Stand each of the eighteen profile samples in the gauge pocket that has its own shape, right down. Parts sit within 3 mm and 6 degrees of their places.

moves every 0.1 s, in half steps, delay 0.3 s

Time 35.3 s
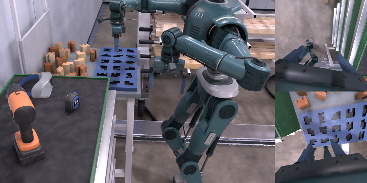C531 R478659620500600499492501600060e511618687 L533651504500600500403500524110e594608461

B511499496
B511499496
B510499496
B510499496
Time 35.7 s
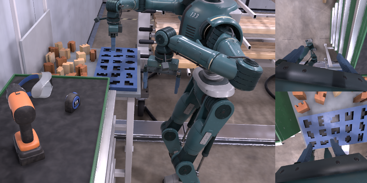C531 R474659622500600499493501600060e508618688 L528651504500600500403500525110e588608461

B510499496
B509499496
B509499496
B509499497
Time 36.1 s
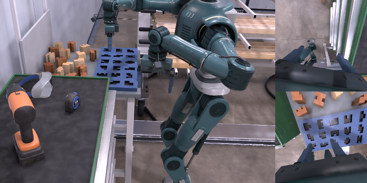C531 R469659623500600499495501600060e504618689 L522651505500600500403500526110e582608461

B508499497
B507499497
B507499497
B507499498
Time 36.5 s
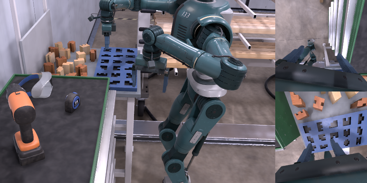C531 R465659625500600499496501600060e501618690 L517651506500600500404500527110e576608461

B506499498
B504500498
B503500498
B503500499
